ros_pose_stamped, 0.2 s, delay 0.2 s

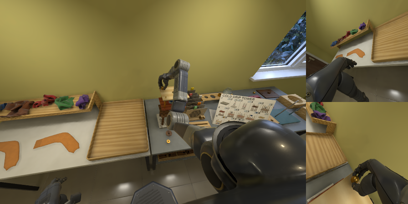R 626 -371 385, 0 1 -100, 98 21 0, 14, tips 14 32 124, 25 62 126, 5 60 125, -10 40 61, -21 40 55. L 298 296 254, 12 4 -99, -95 -28 -13, 96, tips 15 12 123, 21 -106 124, 4 -106 125, -13 -107 122, -28 -104 102. Base. Head -26 46. Camera 106 -36 861, 63 -30 -72, -44 -90 0
right_pose: {position: {x: 0.6263, y: -0.3710, z: 0.3852}, orientation: {x: -0.628, y: -0.778, z: -0.004, w: 0.001}}
right_gripper: {position: 0.0140}
right_thumb: {thumb_x: 0.0137, thumb_y: 0.0321, thumb_z: 0.1238}
right_index: {index_x: 0.0248, index_y: 0.0618, index_z: 0.1258}
right_middle: {middle_x: 0.0049, middle_y: 0.0603, middle_z: 0.1246}
right_ring: {ring_x: -0.0096, ring_y: 0.0405, ring_z: 0.0615}
right_little: {little_x: -0.0207, little_y: 0.0397, little_z: 0.0553}
left_pose: {position: {x: 0.2978, y: 0.2962, z: 0.2540}, orientation: {x: -0.800, y: 0.597, z: -0.039, w: 0.052}}
left_gripper: {position: 0.0960}
left_thumb: {thumb_x: 0.0150, thumb_y: 0.0120, thumb_z: 0.1231}
left_index: {index_x: 0.0211, index_y: -0.1057, index_z: 0.1242}
left_middle: {middle_x: 0.0040, middle_y: -0.1062, middle_z: 0.1253}
left_ring: {ring_x: -0.0125, ring_y: -0.1069, ring_z: 0.1216}
left_little: {little_x: -0.0282, little_y: -0.1044, little_z: 0.1022}
base: {forward: 0.0000, left: 0.0000, turn_left: 0.000}
head: {pan: -0.450, tilt: 0.798}

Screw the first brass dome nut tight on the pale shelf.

right_pose: {position: {x: 0.6269, y: -0.3716, z: 0.3861}, orientation: {x: -0.651, y: -0.759, z: 0.000, w: 0.001}}
right_gripper: {position: 0.0002}
right_thumb: {thumb_x: 0.0191, thumb_y: 0.0597, thumb_z: 0.1122}
right_index: {index_x: 0.0207, index_y: 0.0442, index_z: 0.1188}
right_middle: {middle_x: 0.0050, middle_y: 0.0479, middle_z: 0.1189}
right_ring: {ring_x: -0.0095, ring_y: 0.0413, ring_z: 0.0568}
right_little: {little_x: -0.0210, little_y: 0.0405, little_z: 0.0521}
left_pose: {position: {x: 0.2979, y: 0.2960, z: 0.2540}, orientation: {x: -0.800, y: 0.597, z: -0.039, w: 0.052}}
